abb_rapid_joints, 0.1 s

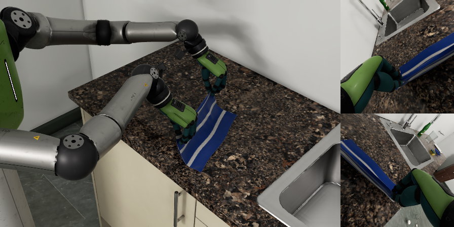R joints 83 -4 -90 78 45 -85 86, 568 154 996, 1 0 -100, 100 -4 1, 0, tips 15 37 125, 21 49 125, 4 47 126, -13 47 121, -27 49 109. L joints 46 55 -34 87 63 -67 2, 626 392 994, 2 0 -100, -97 25 -2, 0, tips 14 -38 125, 20 -49 125, 3 -49 126, -12 -47 122, -27 -49 109. Camera 697 -710 1779, -15 76 -63, 98 20 1
T_ROB_R: MoveAbsJ [83.0,-4.0,-90.2,77.9,45.4,-85.5,86.2], vmax, fine, tool0;
T_ROB_R: g_MoveTo 0.0;
T_ROB_R: Set_thumb [14.8,36.9,124.9];
T_ROB_R: Set_index [21.4,48.9,125.2];
T_ROB_R: Set_middle [3.7,46.8,125.7];
T_ROB_R: Set_ring [-12.5,47.2,121.2];
T_ROB_R: Set_little [-27.3,48.9,109.5];
T_ROB_L: MoveAbsJ [46.3,55.2,-33.9,87.2,63.0,-67.3,2.2], vmax, fine, tool0;
T_ROB_L: g_MoveTo 0.0;
T_ROB_L: Set_thumb [13.6,-38.0,125.2];
T_ROB_L: Set_index [20.2,-49.0,125.1];
T_ROB_L: Set_middle [3.1,-48.7,126.0];
T_ROB_L: Set_ring [-12.4,-47.3,121.9];
T_ROB_L: Set_little [-27.1,-49.2,108.7];

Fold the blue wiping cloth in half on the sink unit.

T_ROB_R: MoveAbsJ [80.0,-4.6,-92.1,80.5,42.7,-86.3,89.9], vmax, fine, tool0;
T_ROB_R: Set_thumb [16.9,54.3,119.0];
T_ROB_R: Set_index [20.1,38.4,120.4];
T_ROB_R: Set_middle [4.4,42.2,123.3];
T_ROB_R: Set_ring [-12.5,47.0,121.1];
T_ROB_R: Set_little [-28.0,49.1,109.4];
T_ROB_L: MoveAbsJ [39.6,58.7,-32.8,91.0,63.9,-63.0,3.1], vmax, fine, tool0;
T_ROB_L: g_MoveTo 0.6;
T_ROB_L: Set_thumb [16.5,-58.0,118.0];
T_ROB_L: Set_index [19.6,-39.1,121.2];
T_ROB_L: Set_middle [4.9,-42.4,123.0];
T_ROB_L: Set_ring [-12.5,-47.3,121.9];
T_ROB_L: Set_little [-27.0,-49.1,108.7];
